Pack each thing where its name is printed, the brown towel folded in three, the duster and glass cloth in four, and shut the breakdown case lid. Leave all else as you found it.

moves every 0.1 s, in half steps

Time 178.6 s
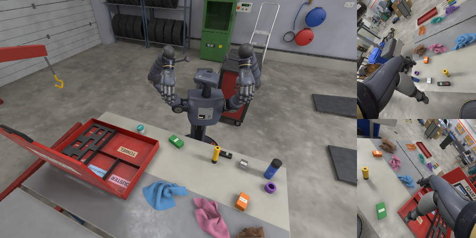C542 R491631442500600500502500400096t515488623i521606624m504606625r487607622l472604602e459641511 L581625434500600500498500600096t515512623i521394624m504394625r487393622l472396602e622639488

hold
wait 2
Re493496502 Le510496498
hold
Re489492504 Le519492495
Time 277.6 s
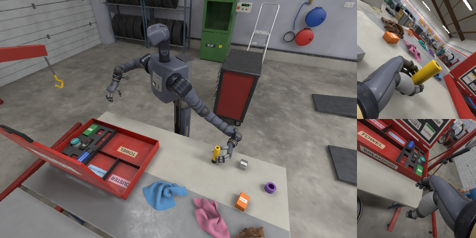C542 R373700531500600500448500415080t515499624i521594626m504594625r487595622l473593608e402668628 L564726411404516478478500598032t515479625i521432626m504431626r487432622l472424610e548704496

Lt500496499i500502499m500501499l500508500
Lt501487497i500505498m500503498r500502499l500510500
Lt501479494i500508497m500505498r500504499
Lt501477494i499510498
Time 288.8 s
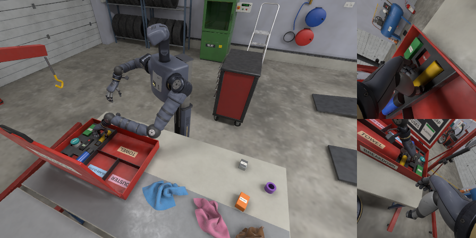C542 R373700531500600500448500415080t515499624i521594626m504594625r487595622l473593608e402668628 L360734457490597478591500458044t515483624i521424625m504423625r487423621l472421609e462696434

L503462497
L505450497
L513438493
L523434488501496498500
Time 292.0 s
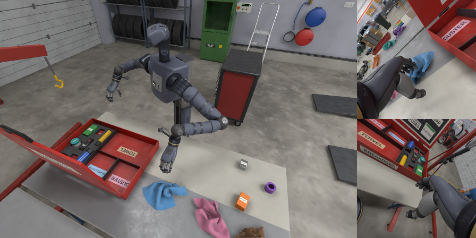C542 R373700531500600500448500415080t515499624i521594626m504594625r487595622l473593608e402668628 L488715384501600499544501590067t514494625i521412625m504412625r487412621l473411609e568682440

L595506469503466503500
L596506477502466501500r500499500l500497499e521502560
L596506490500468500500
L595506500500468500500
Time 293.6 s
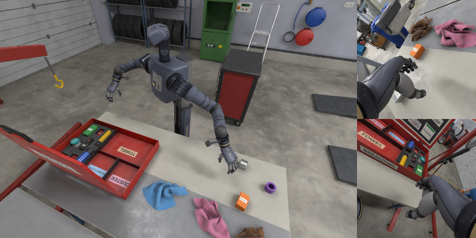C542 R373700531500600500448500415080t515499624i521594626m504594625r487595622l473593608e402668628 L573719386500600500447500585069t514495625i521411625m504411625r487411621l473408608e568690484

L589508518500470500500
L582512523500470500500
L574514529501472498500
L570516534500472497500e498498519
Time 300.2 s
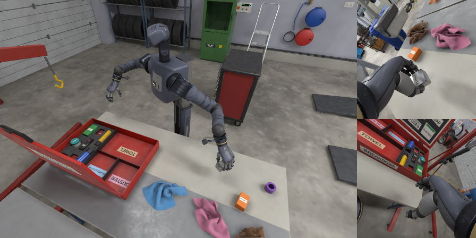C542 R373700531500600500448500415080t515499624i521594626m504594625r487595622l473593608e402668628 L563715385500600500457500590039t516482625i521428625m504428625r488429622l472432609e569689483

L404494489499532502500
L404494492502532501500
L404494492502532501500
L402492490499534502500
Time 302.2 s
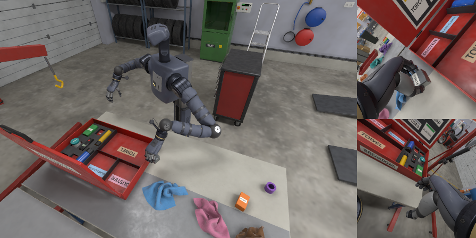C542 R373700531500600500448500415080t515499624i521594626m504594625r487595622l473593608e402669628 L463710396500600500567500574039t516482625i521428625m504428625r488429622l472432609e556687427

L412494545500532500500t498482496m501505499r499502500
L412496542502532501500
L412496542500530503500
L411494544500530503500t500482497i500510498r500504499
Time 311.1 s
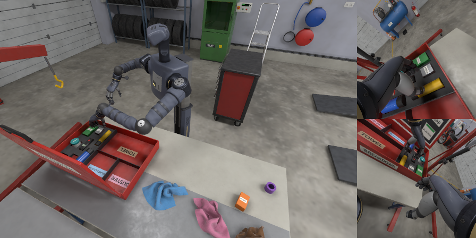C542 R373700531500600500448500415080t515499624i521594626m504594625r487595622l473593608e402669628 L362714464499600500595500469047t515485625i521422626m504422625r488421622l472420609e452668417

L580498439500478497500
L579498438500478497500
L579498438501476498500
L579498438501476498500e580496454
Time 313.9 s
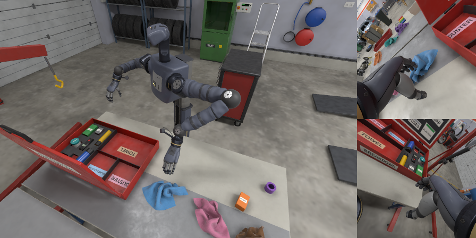C542 R373700531500600500448500415080t515499624i521594626m504594625r487595622l473593608e402668628 L491713382501600500540500591077t515499624i521407626m504407625r487407622l473407608e565619416

L591500460500472500500l499497499
L593500467498472499500
L595500474498472499500
L598500481497472500500
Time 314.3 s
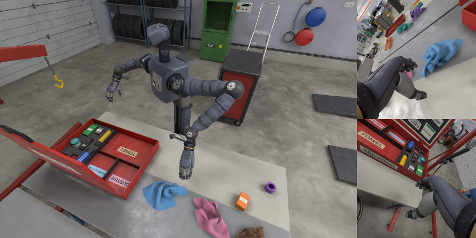C542 R373700531500600500448500415080t515499624i521594626m504594625r487595622l473593608e402668628 L512713375501600499520501598079t514500624i521406626m504406625r487406622l472405607e569611425

L598500484496474499500
L598498484497474497500
L599500485498474499500
L599500485497474500500
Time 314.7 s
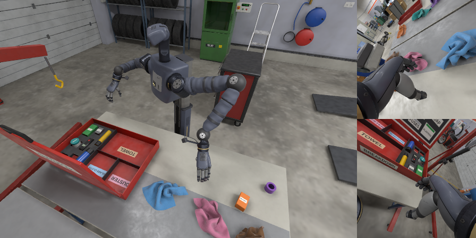C542 R373700531500600500448500415080t515499624i521594626m504594625r487595622l473593608e402668628 L534713372501600497500503600079t514500624i521406626m504406625r487406622l472405607e573607433

L598500484497474500500
L598498484498474499500
L598498484498474499500
L599500485498474499500
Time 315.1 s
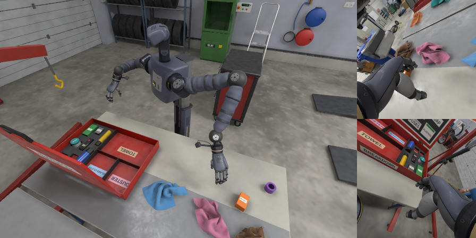C542 R373700531500600500448500415080t515499624i521594626m504594625r487595622l473593608e402668628 L555713368502600496481504598079t514500624i521406626m504406625r487406622l472405607e575605439

L598500487497474500500
L598498484496474499500
L598498484497474497500
L598500484498474499500
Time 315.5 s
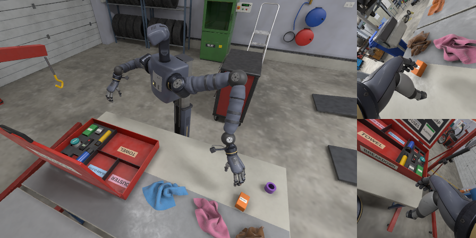C542 R373700531500600500448500415080t515499624i521594626m504594625r487595622l473593608e402668628 L577713365503600495462506592079t514500624i521406626m504406625r487406622l472405607e576605441

L597502485498474499500
L598502487498474499500
L600504491498474499500
L597506494498474499500
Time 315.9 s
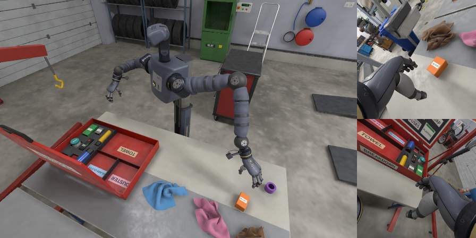C542 R373700531500600500448500415080t515499624i521594626m504594625r487595622l473593608e402668628 L599714362504600494444507583079t514500624i521406626m504406625r487406622l472405607e575607438

L598508497498474499500
L599512498498476499500
L598514500500476500500
L597514501500476500500
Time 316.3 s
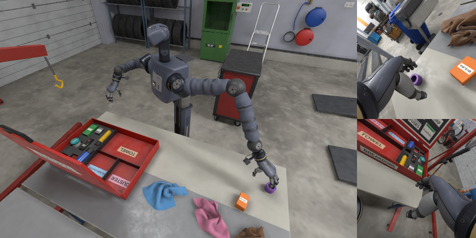C542 R373700531500600500448500415080t515499624i521594626m504594625r487595622l473593608e402668628 L620717362505600495430507571079t514500624i521406626m504406625r487406622l472405607e572611429

L588518499500478497500
L577522498500480497500
L557526497498486499500
L538528495500492500500
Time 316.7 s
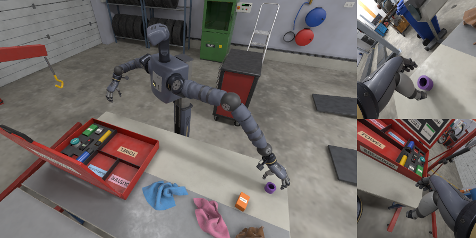C542 R373700531500600500448500415080t515499624i521594626m504594625r487595622l473593608e402668628 L635721362506600495422508562079t514500624i521406626m504406625r487406622l472405607e566623416

L519524495e478548470
L507516498e474534471
L503506500500500497500e484518482
L502502501
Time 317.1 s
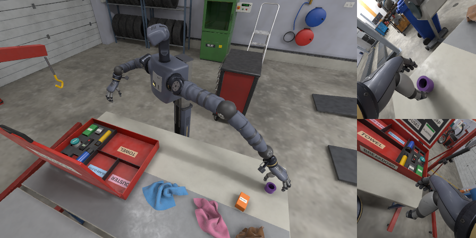C542 R372700531500600500448500415080t515499624i521594626m504594625r487595622l473593608e402668628 L637725361506600495421508561079t514500624i521406626m504406625r487406622l472405607e561631410

hold
hold
L500504500
L500508500t501499500i500501500m500501500
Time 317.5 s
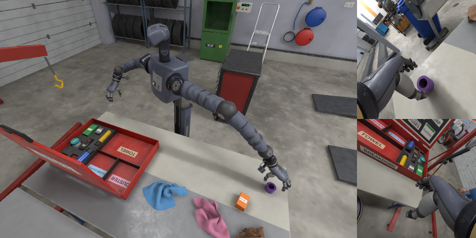C542 R373700531500600500448500415080t515499624i521594626m504594625r487595622l473593608e402668628 L637725361506600495421508561079t515500624i521406626m504406625r487406622l472405607e561631409

L499516502t501495500
L503520505t500499500m500502500r500501500l500501501
L502524507502498501500t500497500
L501526506t500492500i500504500m500503500r500502500l500502501
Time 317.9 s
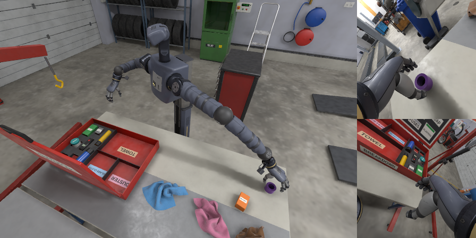C542 R373700531500600500448500415080t515499624i521594626m504594625r487595622l473593608e402668628 L638729362506600496421507561075t515498624i521407626m504407625r487406622l472406607e558637406

L500524503499500502500t500499500i500499500m500501500
L502524501t500495500i500502500m500503500r500502500
L502522501t500504500m500501500
L500522500t500503500
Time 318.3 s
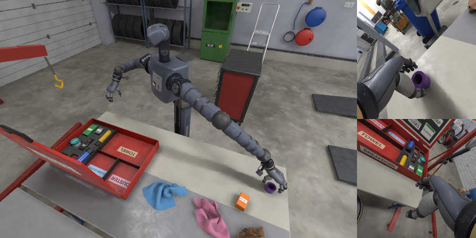C542 R373700531500600500448500415080t515499624i521594626m504594625r487595622l473593608e402668628 L638735362505600496421507561069t515494625i521409626m504410625r488409622l472407608e556645405

L500516500
L500510500
hold
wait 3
Lt500497500i500502500m500504500r500503500l500504501
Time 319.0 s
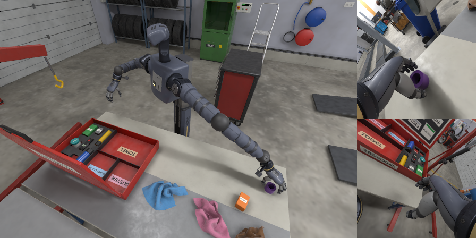C542 R373700531500600500448500415080t515499624i521594626m504594625r487595622l473593608e402668628 L638737362505600495421507561072t515496625i521409626m504410625r488409622l472407608e555648406

Lt500496500i500503500m500505500r500504500
Lt500496500m500505500r500504500l500506501
Lt500496500i500503500m500505500r500504500l500506500
Lt500496500i500503500m500505500r500504500l500505500
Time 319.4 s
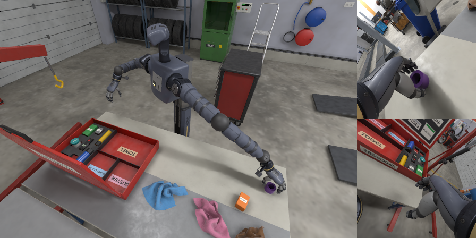C542 R373700531500600500448500415080t515499624i521594626m504594625r487595622l473593608e402668628 L638737362505600495421507561063t515492625i521413626m504416625r488413622l472415609e555648406

Lt500496500i500503500m500505500r500504500l500505500
Lt500496500i500503500m500505500r500505500l500505500
Lt500496500i500503500m500505500r500505500l500505500
Lt500496500i500504500m500505500r500505500l500505500
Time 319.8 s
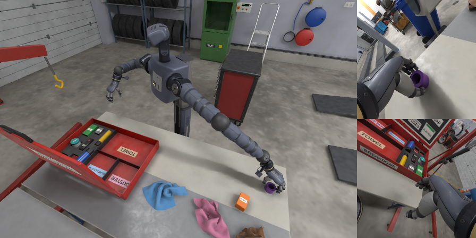C542 R373700531500600500448500415080t515499624i521594626m504594625r487595622l473593608e402668628 L638737362505600495421507561053t515488625i521417626m504422625r488419622l472421609e555648406

Lt500501500i500504500m499500500r500505500l500505500
Li500504500m500499500r500505500l500505500
Li500505500r500505500l500505500
Li500505500r500506500l500505500
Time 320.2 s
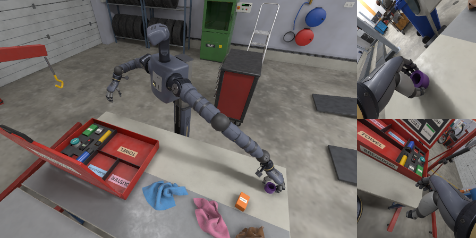C542 R373700531500600500448500415080t515499624i521594626m504594625r487595622l473593608e402668628 L638737362505600495421507561052t515489625i521422626m504422626r488425622l472428609e555648406

Li500506500r500506500l500505500
Li500506500r500506500l500505500
Lt500494499i500502499m500502499r500500499l500496500
Lt501487499i500504499m500503499
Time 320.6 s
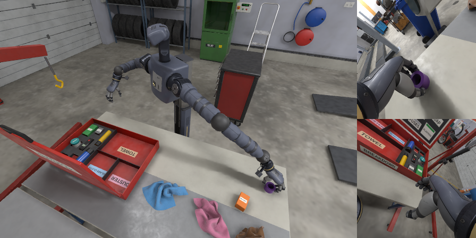C542 R373700531500600500448500415080t515499624i521594626m504594625r487595622l473593608e402668628 L638737362505600495421507561050t515489624i521426626m504422625r488432622l472432609e555648406

Lt501480498i500507498m500505499r500497500
L500496500t501482498i500510498
L499490502t501482497i500513498m500507499r500501500l501502500
L499478502r500502500
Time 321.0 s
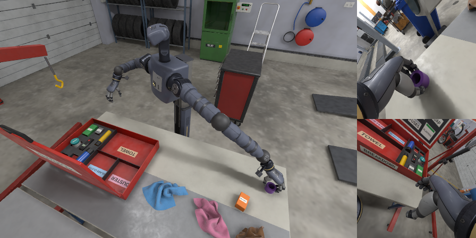C542 R373700531500600500448500415080t515499624i521594626m504594625r487595622l473593608e402668628 L638736362505600496421507561047t515485624i521424625m504423625r488429622l472427609e555647406

L499464502
Re500500500 L493446502i499513498e509428502
L486432501e500412503
L476414498
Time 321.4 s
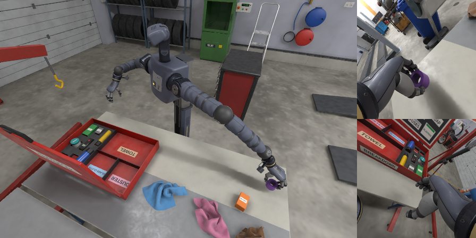C542 R373700531500600500448500415080t515499624i521594626m504594625r487595622l473593608e402668628 L637726363506600496421507561046t515486624i521425626m504424625r488431622l473429609e557633406

L470408499
L473414501
L479426504
L485450503
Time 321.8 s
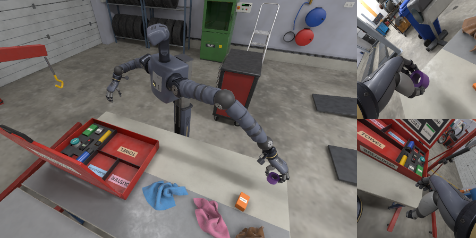C542 R373700531500600500448500415080t515499624i521594626m504594625r487595622l473593608e402668628 L631707363506600495421507561046t515486624i521425626m504424625r488431622l473429609e554613409

L490470502
L496488502
hold
hold
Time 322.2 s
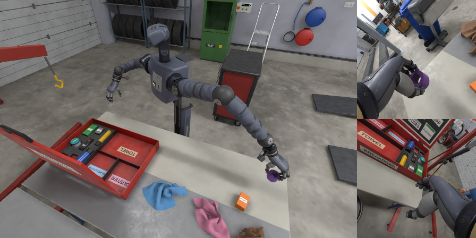C542 R373700531500600500448500415080t515499624i521594626m504594625r487595622l473593608e402668628 L630703363505600495421507561046t515486624i521425626m504424625r488431622l473429609e553609409

L500498500
L500498500
hold
hold
hold
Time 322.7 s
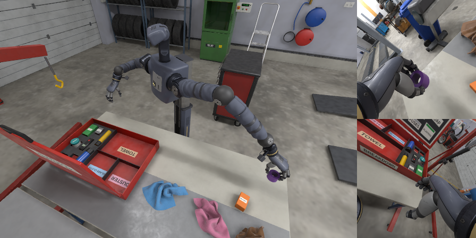C542 R373700531500600500448500415080t515499624i521594626m504594625r487595622l473593608e402668628 L630703363505600495421507561046t515486624i521425626m504424625r488431622l473429609e553609409

Le510494510
Le516492515
L496498502
L486500499
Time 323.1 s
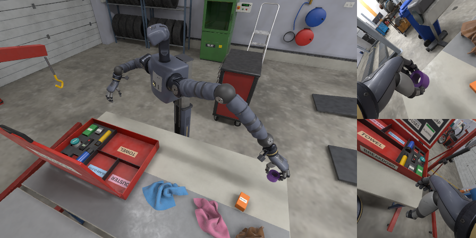C542 R373700531500600500448500415080t515499624i521594626m504594625r487595622l473593608e402668628 L629703363505600495421507561046t515486624i521425626m504424625r488431622l473429609e555607411

L468500495
L447500493500502500500
L427502492e541458564
L412502491502504501500e541468564
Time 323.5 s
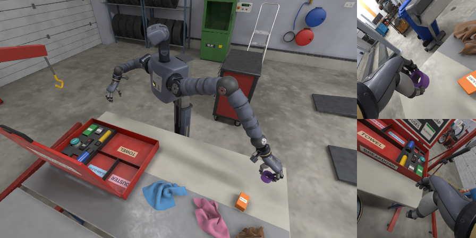C542 R373700531500600500448500415080t515499624i521594626m504594625r487595622l473593608e402668628 L621704362505600496421507561046t515486624i521425626m504424625r488431622l473429609e559600419

L406500489500504500500e525478546
L404502489500504500500
L402504485500504500500
L403504486502504501500
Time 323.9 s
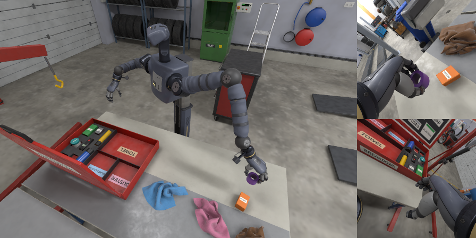C542 R373700531500600500448500415080t515499624i521594626m504594625r487595622l473593608e402668628 L598704359506600495423507564046t515486624i521425626m504424625r488431622l473429609e563597427

L405502487502504501500
L406502489500504500500
L404504489500504500500
L402504488
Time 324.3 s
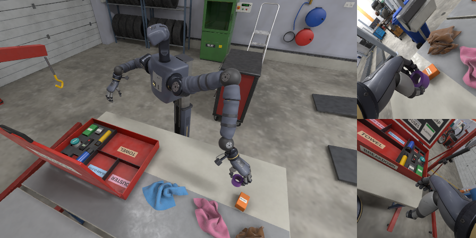C542 R373700531500600500448500415080t515499624i521594626m504594625r487595622l473593608e402668628 L577704356506600495425508566046t515486624i521425626m504424625r488431622l473429609e562596426

L403504486502504501500
L405504487
L405502487499504502500
L405502487499504502500
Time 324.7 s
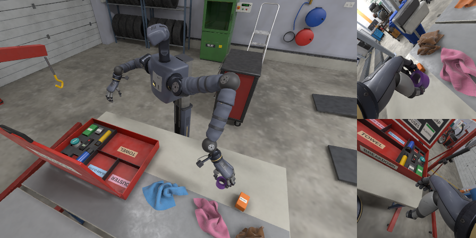C542 R373700531500600500448500415080t515499624i521594626m504594625r487595622l473593608e402668628 L556705353505600495427507568046t515486624i521425626m504424625r488431622l473429609e560600421

L405502487500504500500
L405504487
L403504486500504500500
L403502486
